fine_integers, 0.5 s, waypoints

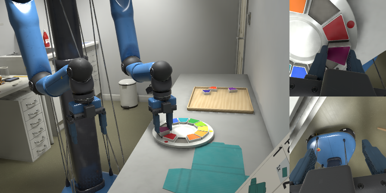R 438 -142 87, 0 0 -100, 0 -100 0, 94. L 487 133 42, 0 0 -100, -25 -97 0, 40. Camera 1193 -393 474, -80 51 -32, 55 83 -6
43850,-14202,8741,-31408,18,-6,9400,48689,13317,4210,31127,-3976,37,4035

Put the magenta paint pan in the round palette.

43855,-14200,8737,-31408,23,-6,9400,48917,13539,3741,31128,-3973,43,3447
